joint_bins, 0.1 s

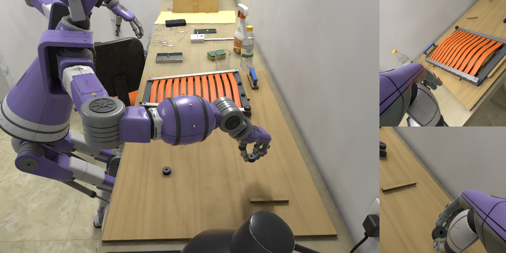R joints 111 85 -86 87 92 -45 -6, 526 -491 869, 1 -1 -100, 99 12 0, 18, tips 14 30 124, 24 63 125, 6 63 124, -10 41 59. L joints 98 127 -62 135 124 -53 -30, 297 362 984, 0 1 -100, -83 56 0, 96, tips 15 12 123, 21 -106 124, 4 -106 125, -13 -107 122. Torso joints 347. Base. Camera 167 -1054 1479, 23 76 -61, 95 -31 -3

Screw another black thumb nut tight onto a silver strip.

126 128 130 141 124 128 132 8 128 128 128 128 128 128 128 128 128 128 128 127 128 128 128 128 128 128 128 255 128 128 128 128 128 128 128 128 128 128 128 128 128 128 128 128
